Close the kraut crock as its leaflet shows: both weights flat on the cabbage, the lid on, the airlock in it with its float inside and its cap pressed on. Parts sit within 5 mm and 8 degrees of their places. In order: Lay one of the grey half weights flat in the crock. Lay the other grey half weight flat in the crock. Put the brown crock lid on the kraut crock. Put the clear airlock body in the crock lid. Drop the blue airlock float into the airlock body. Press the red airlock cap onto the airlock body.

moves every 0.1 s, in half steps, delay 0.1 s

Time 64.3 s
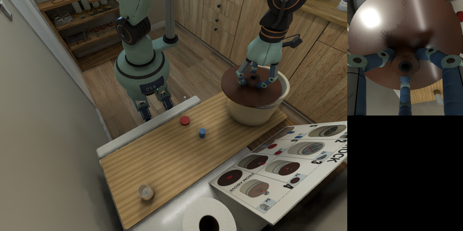C556 R564599353500600500471500404039t500472646i524514646m477514646e494516401

R550496537
R541496532
R534494528
R530498525
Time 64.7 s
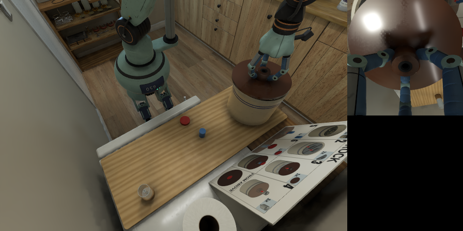C556 R575599361500600500471500404039t500472646i524514646m477514646e501520403

R526502520
R517510513
R509518507
R501516502
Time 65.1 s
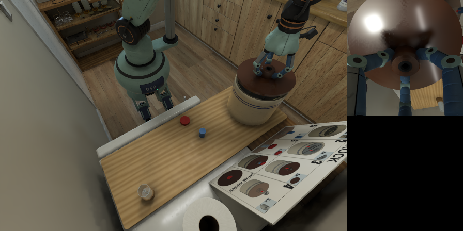C556 R579602364500600500471500404039t500472646i524514646m477514646e503521404

R499512502
R498506499
R500502500
R500498500
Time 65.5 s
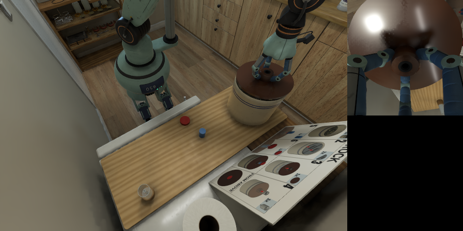C556 R579605364500600500471500404039t500472646i524514646m477514646e504522403

hold
hold
R496496499
R494500498
R496502499
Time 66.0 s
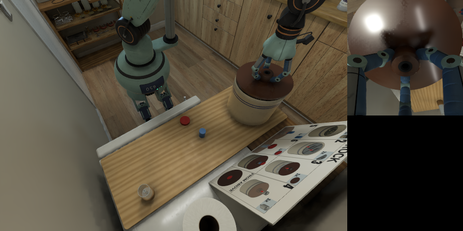C556 R579606364500600500471500404039t500472646i524514646m477514646e504522403

R498504499
R500504500
R500506500
R500504500
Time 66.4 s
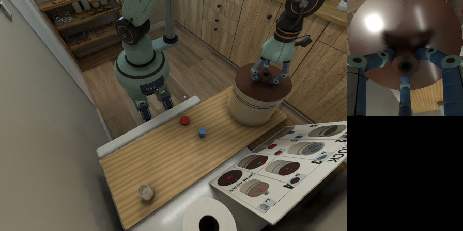C556 R579608364500600500471500404039t500472646i524514646m477514646e504522403

R498504499
R498506499
R500508500
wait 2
R498506499
R498502499m529482481
R498498499
